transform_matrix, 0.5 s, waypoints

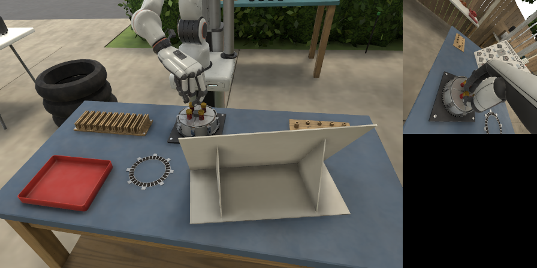R 502 84 115, 12 2 -99, 32 95 6, 19, tips 21 46 176, 34 87 178, 9 87 178, -14 57 94, -30 55 85. Base. Camera 1304 315 636, -75 -19 -64, -19 98 -7
matrix: -0.939 0.321 0.123 0.502 0.326 0.945 0.025 0.084 -0.108 0.063 -0.992 0.115; gripper: 0.019; thumb: 0.021 0.046 0.176; index: 0.034 0.087 0.178; middle: 0.009 0.087 0.178; ring: -0.014 0.057 0.094; little: -0.030 0.055 0.085
base: 0.000 0.000 0.000

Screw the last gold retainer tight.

matrix: -0.900 -0.434 0.048 0.505 -0.428 0.898 0.098 0.082 -0.086 0.068 -0.994 0.100; thumb: 0.021 0.047 0.176; index: 0.034 0.086 0.178; little: -0.030 0.055 0.084
